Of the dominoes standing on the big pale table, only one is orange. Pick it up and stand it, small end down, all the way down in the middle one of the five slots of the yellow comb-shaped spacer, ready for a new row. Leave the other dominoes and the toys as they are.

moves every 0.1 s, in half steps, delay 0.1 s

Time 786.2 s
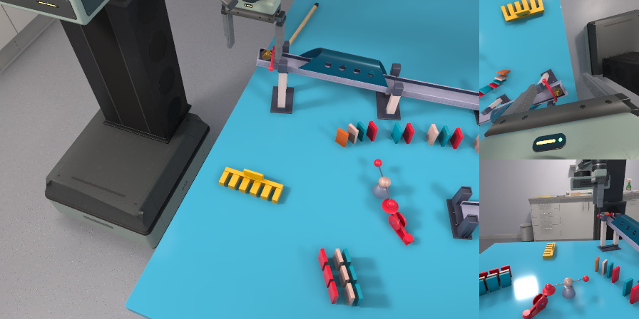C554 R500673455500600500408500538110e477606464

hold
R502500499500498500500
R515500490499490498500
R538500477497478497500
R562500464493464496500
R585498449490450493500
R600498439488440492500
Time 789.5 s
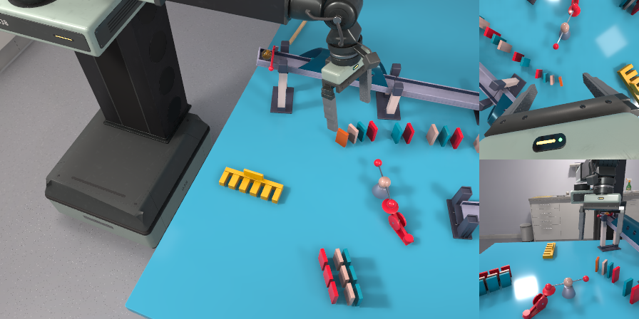C554 R555696422517597483428500430110e520630442

R500550500e497546503
R500538500e495540505
Re495522505
hold
hold
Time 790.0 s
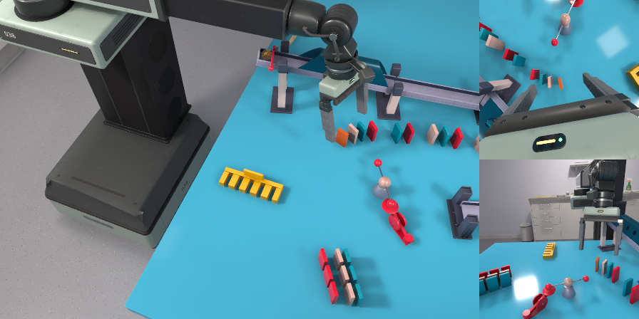C554 R555705422518597482428500430110e520641443

R500500500
hold
R500500500500500500460
R498500499500500500460
R498500501500498500460
hold
R499500502500500500460
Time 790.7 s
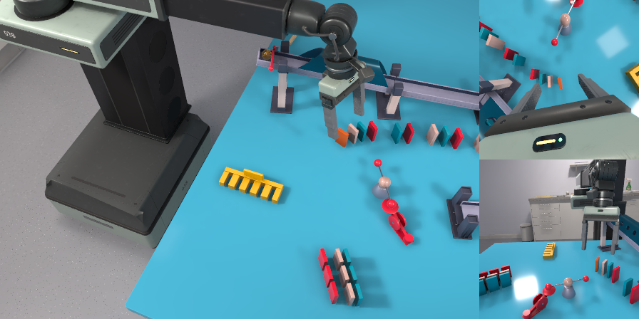C554 R555705422518597482429500430074e519640443

R500500500500500500460
R500500500500500500466
hold
hold
R500504500
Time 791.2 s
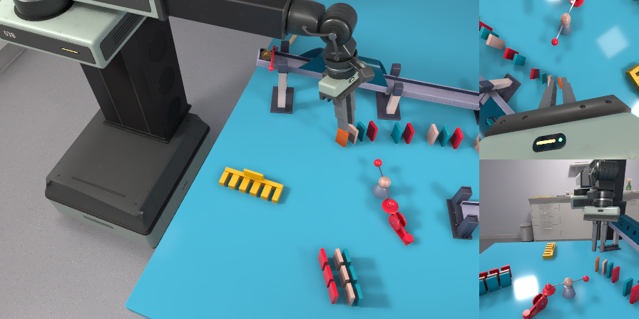C554 R555705422518597482429500430015e519640443

R500516500e498516501
R500532500e498532501
R500544500e500542500
R500548500e500546500
R500544500e498544501
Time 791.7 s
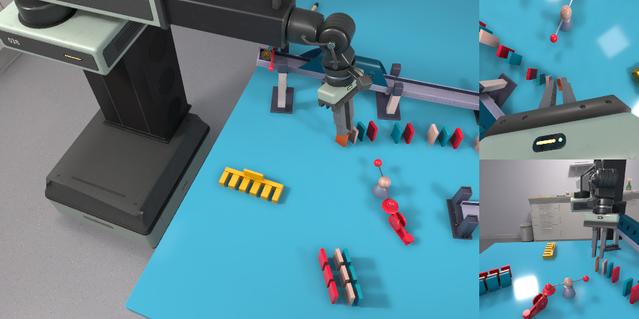C554 R555712422518597482429500430015e519646443

R500530500e498530501
hold
hold
hold
hold
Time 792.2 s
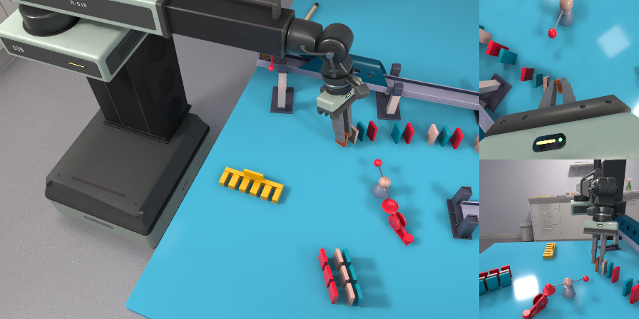C554 R555717422518597482429500430015e519652443

R500500500500500500485
hold
hold
hold
hold
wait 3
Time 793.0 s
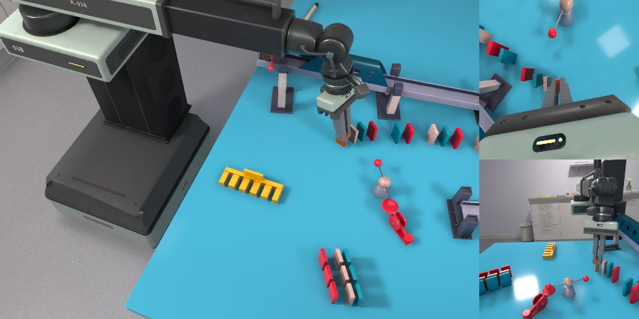C554 R555717422518597482429500430007e519652443

R500496500
R500486500e498486501
R498468499e498470501
R498454499e497458503
R500444500e495452503
R500444500e496454505
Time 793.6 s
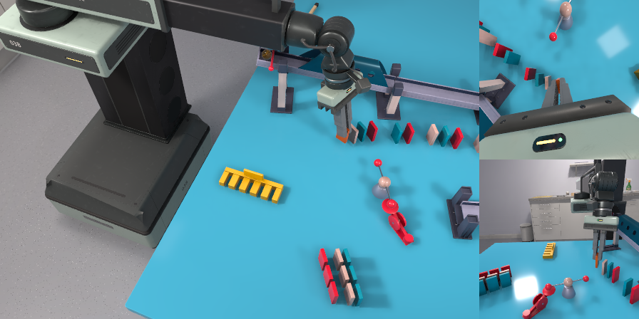C554 R555712422518597482429500430007e519647443

R500450500e499454502
R500464500e502464499
R500482500
hold
hold
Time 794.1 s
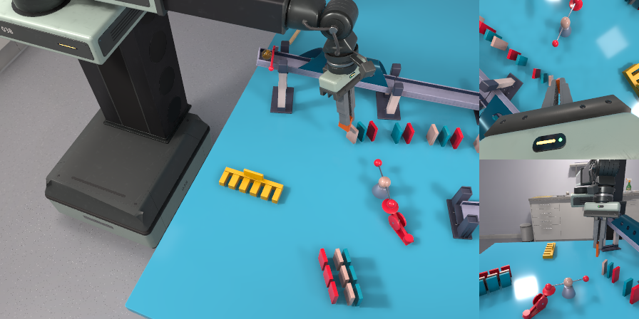C554 R555701422518597482429500430007e519637443

R499502498
R487500488500508500500
R459500468502526501500
R420500444504546501500
R383502421503566503500
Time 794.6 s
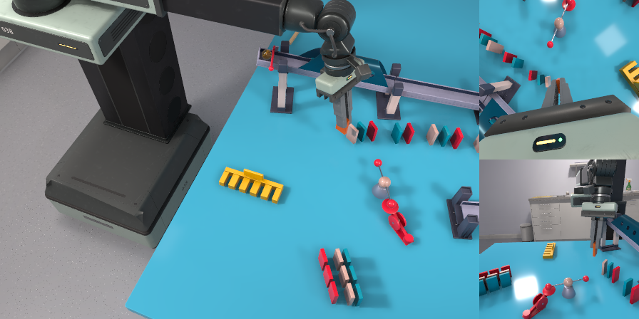C554 R551702419516597481423500436007e517637441

R357502412501580502500
R341502409501590502500
R338500419499590502500
R349498432497584503500
R373496450495570503500
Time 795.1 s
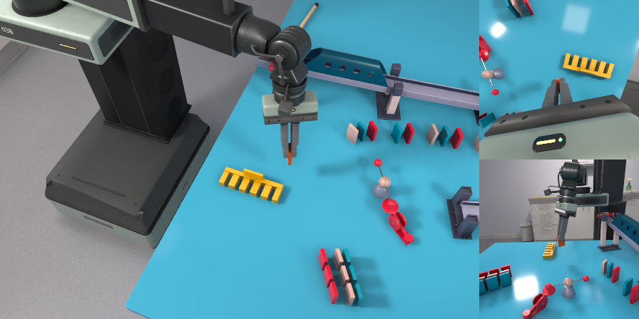C554 R519702399502597477400501494007e493637425

R412496467495548503500
R455498483497526503500
R485498496
hold
hold
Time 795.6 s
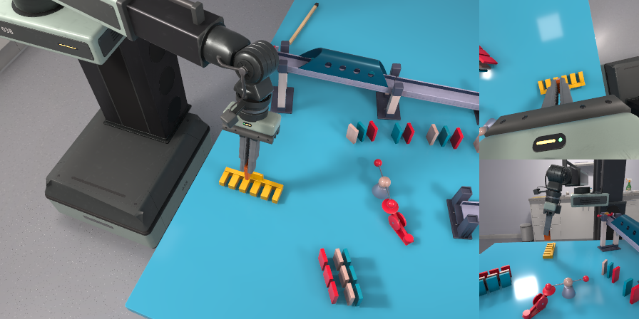C554 R495702389490597476408500539007e481637420

hold
hold
R502500501
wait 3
R500504500
R500516500e500516500
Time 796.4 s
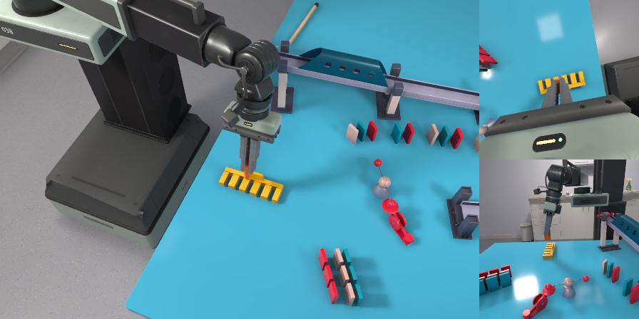C554 R495702389490597476408500539007e481637420

R501532498e500532500
R501548498e499542498
R500554500e497546495
R499556502e497546497
R500550500e499546502
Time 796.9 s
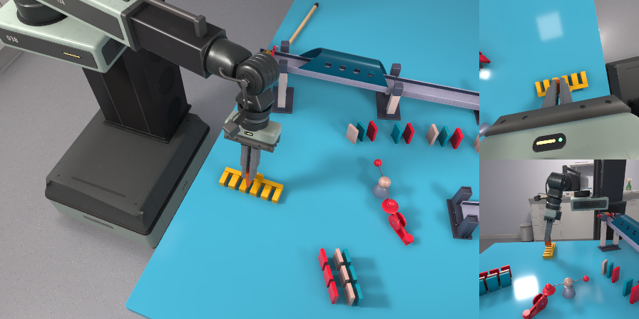C554 R495709389490597477408500539007e481645419

R500536500e501538504
R500516500
hold
hold
hold
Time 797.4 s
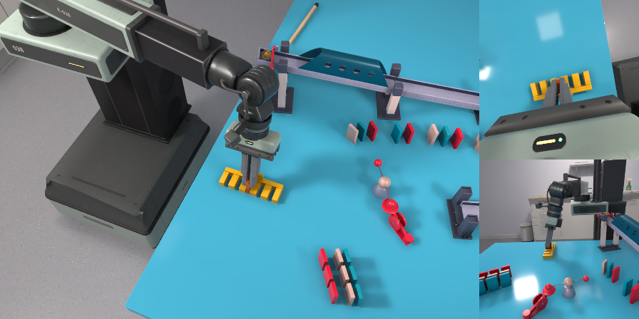C554 R495717390490597476408500539007e481653420

R501500498500500500538
hold
hold
R500500500
hold
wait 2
